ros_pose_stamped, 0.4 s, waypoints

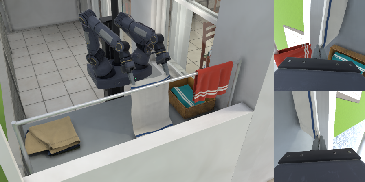R 560 -135 1176, 65 0 -76, 76 1 65, 3. L 561 99 1177, 65 0 -76, -76 -1 -65, 3. Base. Camera 1794 -693 2143, -72 34 -60, 43 90 0
right_pose: {position: {x: 0.5604, y: -0.1351, z: 1.1758}, orientation: {x: 0.662, y: 0.666, z: 0.243, w: 0.245}}
right_gripper: {position: 0.0031}
left_pose: {position: {x: 0.5607, y: 0.0986, z: 1.1771}, orientation: {x: -0.667, y: 0.660, z: -0.245, w: 0.243}}
left_gripper: {position: 0.0029}
base: {forward: 0.0000, left: 0.0000, turn_left: 0.000}

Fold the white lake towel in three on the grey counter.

right_pose: {position: {x: 0.5247, y: -0.1344, z: 1.1448}, orientation: {x: 0.668, y: 0.673, z: 0.223, w: 0.226}}
right_gripper: {position: 0.0011}
left_pose: {position: {x: 0.5248, y: 0.0981, z: 1.1460}, orientation: {x: -0.674, y: 0.667, z: -0.227, w: 0.223}}
left_gripper: {position: 0.0006}
base: {forward: 0.0000, left: 0.0000, turn_left: -0.001}
